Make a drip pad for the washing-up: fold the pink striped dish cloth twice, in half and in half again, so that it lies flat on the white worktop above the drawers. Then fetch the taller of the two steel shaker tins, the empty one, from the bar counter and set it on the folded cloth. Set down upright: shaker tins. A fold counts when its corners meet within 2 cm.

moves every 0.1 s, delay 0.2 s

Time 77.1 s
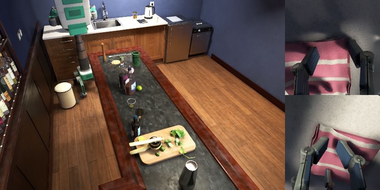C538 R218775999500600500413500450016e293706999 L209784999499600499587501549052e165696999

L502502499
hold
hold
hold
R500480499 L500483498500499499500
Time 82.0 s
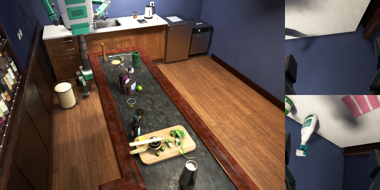C538 R254711999448580530449500414116e362685999 L151712999468577556413500451116e175621936

B484452501
B483448500
B482444500
B480440501
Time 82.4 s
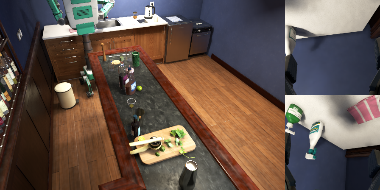C538 R271711999448580530449500414116e381684999 L168712999468577556413500450116e195621940

B479437501
B478434501
B478432501
B477430501
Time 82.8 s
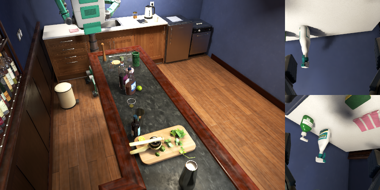C538 R296711999448580530450500414116e407684999 L193712999468577556413500450116e221621945

B476429500
B476427500
B476426501
B476424501
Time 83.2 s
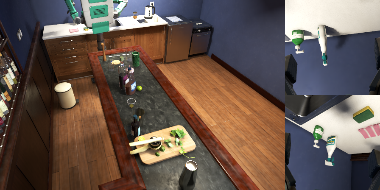C538 R326711999448580530450500414116e437684999 L223712999468577555413500450116e251621951

B475424501
B475424501
B475425501
B476426501
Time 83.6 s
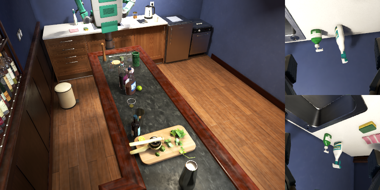C538 R357711999448580530450500413116e468684999 L255712999468577555413500450116e283621957

B476427501
B476428500
B477430500
B478433501
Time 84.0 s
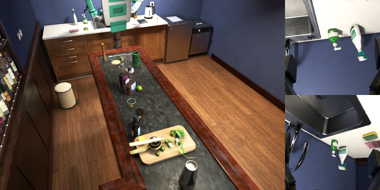C538 R388711999448580529450500413116e499684999 L286712999467577555414499450116e314621963

B479435501
B480438501
B481442501
B482445501
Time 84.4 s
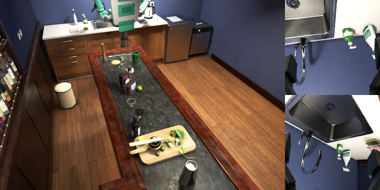C538 R417711999448580529450500413116e526684999 L315711999467577555414499449116e342621969

B483449500
B484453500
B486457500
B487461501
